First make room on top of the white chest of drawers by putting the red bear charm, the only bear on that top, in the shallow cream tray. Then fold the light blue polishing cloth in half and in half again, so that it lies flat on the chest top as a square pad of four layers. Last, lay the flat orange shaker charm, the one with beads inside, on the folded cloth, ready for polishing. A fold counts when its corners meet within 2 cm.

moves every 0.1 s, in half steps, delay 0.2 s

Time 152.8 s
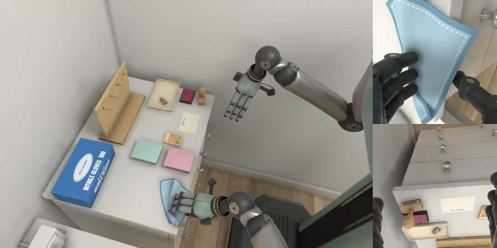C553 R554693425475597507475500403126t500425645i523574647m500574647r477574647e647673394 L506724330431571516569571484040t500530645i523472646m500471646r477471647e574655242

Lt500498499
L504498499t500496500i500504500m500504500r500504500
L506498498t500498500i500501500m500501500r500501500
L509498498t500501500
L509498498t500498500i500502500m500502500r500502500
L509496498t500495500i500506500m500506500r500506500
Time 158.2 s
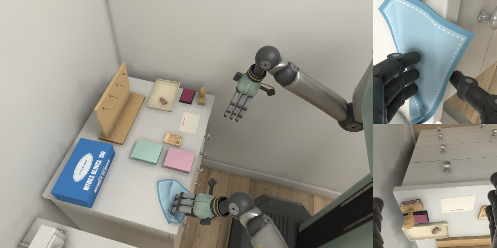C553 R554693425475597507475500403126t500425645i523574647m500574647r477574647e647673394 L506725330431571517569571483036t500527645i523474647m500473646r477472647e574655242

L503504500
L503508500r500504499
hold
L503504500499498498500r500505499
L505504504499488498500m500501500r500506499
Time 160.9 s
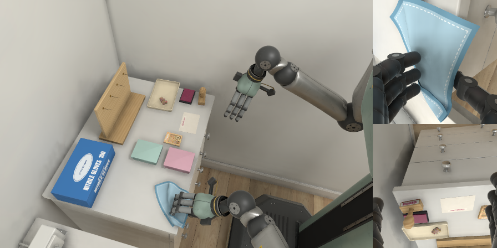C553 R554693425475597506475500403126t500425645i523574647m500574647r477574647e647673394 L506721329431571516569571484032t500526645i523475647m500476647r477476646e575654240

L506502498t500495500i500506500m500505500r500505500
L506500498t500495500i500506500m500505500r500505500
L506500498t500495500i500506500m500506500r500505500
L508502497t500495500i500506500m500506500r500505500
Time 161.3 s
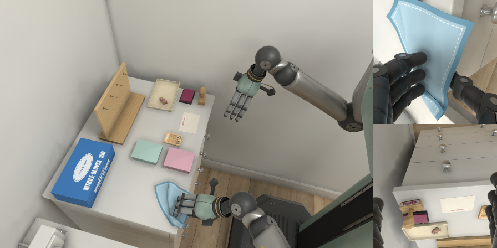C553 R554693425475597507475500403126t500425645i523574647m500574647r477574647e647673394 L507722328431571516569571484021t500520645i523483647m500482647r477482646e575654240

L509502498t500495500i500506500m500506500r500505500
L507500500t500495500i500506500m500506500r500505500
L507500500t500495500i500506500m500506500r500505500
L507502500t500495500i500506500m500506500r500505500
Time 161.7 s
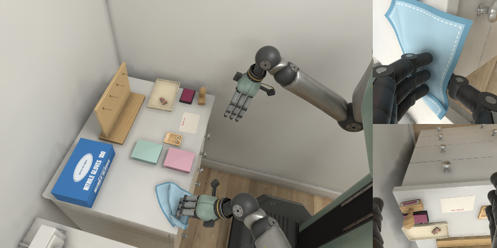C553 R554693425475597507475500403126t500425645i523574647m500574647r477574647e647673394 L508722328431571516569571484009t500515645i523489647m500488647r477487647e575654240

L506502501t500495500i500506500m500506500r500506500
L503500500502502499500t500495500i500506500m500506500r500506500
L503502500t500494500i500506499m500507499r500506500
L503502500500500500500t500493499m500504498r500507499
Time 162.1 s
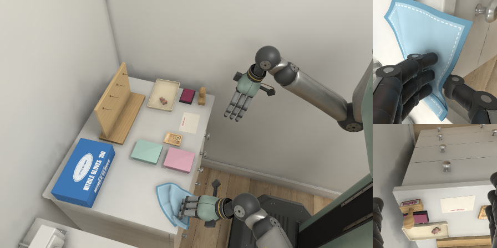C553 R554693425475597507475500403126t500425645i523574647m500574647r477574647e647673394 L509722328431571516569571484000t500511645i523494648m500493648r477492647e576654240

Lt500495498i500505498m500506498r500504499
Lt500493497i500505498m500508497r500505498
hold
Li500505498
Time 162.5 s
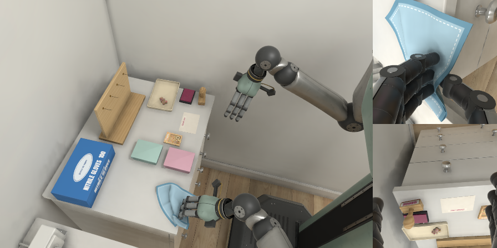C553 R554693425475597506475500403126t500425645i523574647m500574647r477574647e647673394 L509722328431571517569571484000t500509646i523497648m500493649r477494648e576654239

Le518510504
Le542524509
Le555530514
Le558530517
Le558528521
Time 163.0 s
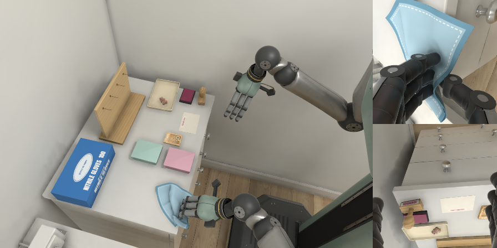C553 R554693425475597507475500403126t500425645i523574647m500574647r477574647e647673394 L509722328431571517569571484000t500509646i523497648m500493649r477495648e580656240

Le559528526
Le560528530
L500496500498500497500e544522525
L494480502497500492500e514510515
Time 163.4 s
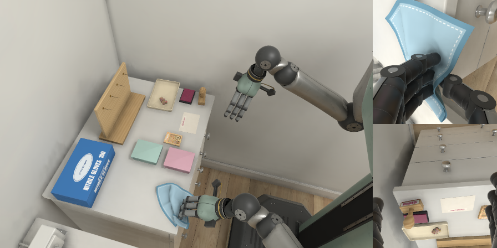C553 R554693425475597506475500403126t500425645i523574647m500574647r477574647e647673394 L509722328431571517569571484000t500509646i523498648m500493649r477495648e592662244

L485466506496500488500
L477454510496500481500
L472448513494500475500
L468444514492500473500
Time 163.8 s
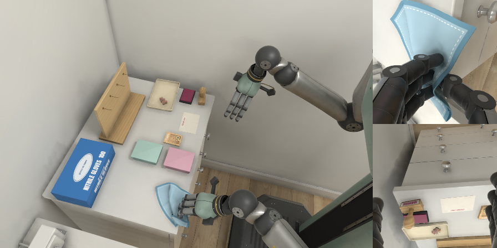C553 R554693425475597506475500403126t500425645i523574647m500574647r477574647e647673394 L507718328435575516572567482000t500509646i523501646m500493649r477498646e597665248

L467444512492500473500
L470448513493500470500
L470448513494500472500
L470446513494500475500
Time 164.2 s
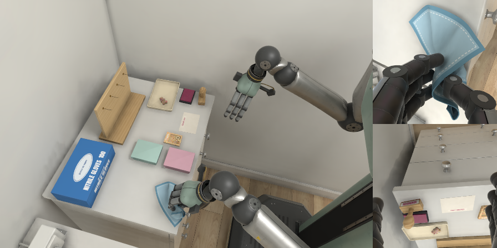C553 R554693425475597507475500403126t500425645i523574647m500574647r477574647e647673394 L501708331449585512583553480000t500509646i523501646m500493649r477499646e596671266

L468444514493500478500
L468444514494500479500
L470446513496500481500
L469446516494500482500
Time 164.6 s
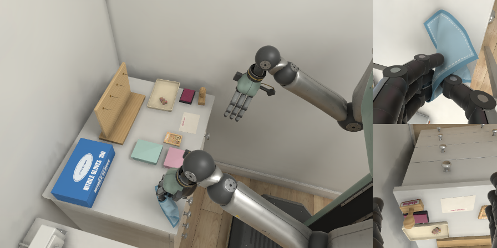C553 R554693426475597506475500403126t500425645i523574647m500574647r477574647e647673394 L494696334469595507592532478000t500509646i523501646m500493649r477499646e587671289

L474452515495500484500
L478460511498500487500
L488474507498500491500
hold
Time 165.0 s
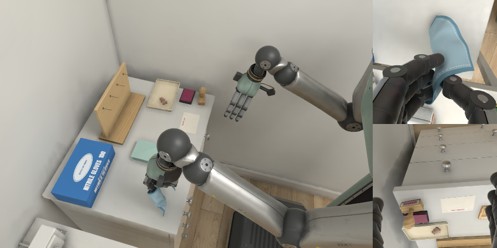C553 R554693425475597506475500403126t500425645i523574647m500574647r477574647e647673394 L488686337481598504595519477000t500509646i523501646m500493649r477499646e572664301

L500496500
L502498499
hold
hold
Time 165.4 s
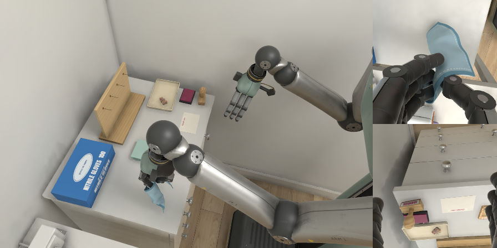C553 R554693426475597506475500403126t500425645i523574647m500574647r477574647e647673394 L485682338487599503596514476000t500509646i523501646m500493649r477499646e568661303

hold
L500498497
hold
hold
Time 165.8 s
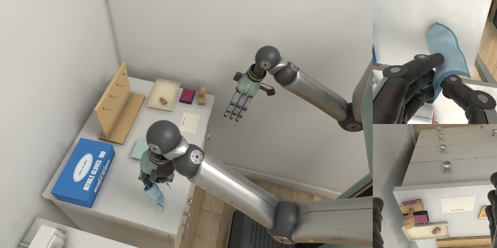C553 R554693425475597506475500403126t500425645i523574647m500574647r477574647e647673394 L485681338487599503596514476000t500509646i523501646m500493649r477499646e568661303

hold
hold
hold
hold
